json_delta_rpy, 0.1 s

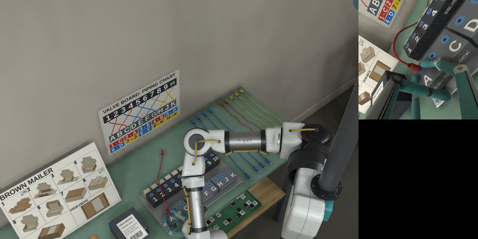R 494 -24 62, 78 -43 -46, -42 19 -89, 45, tips 0 54 154, 16 3 200, -18 3 199. Base. Camera 152 752 1565, 23 -63 -74, -95 -32 -2

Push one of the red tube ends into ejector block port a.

{"arm": {"index": {"index_x": 0.6, "index_y": 1.0, "index_z": -0.9}, "middle": {"middle_x": 0.8, "middle_y": 2.4, "middle_z": 0.2}}}
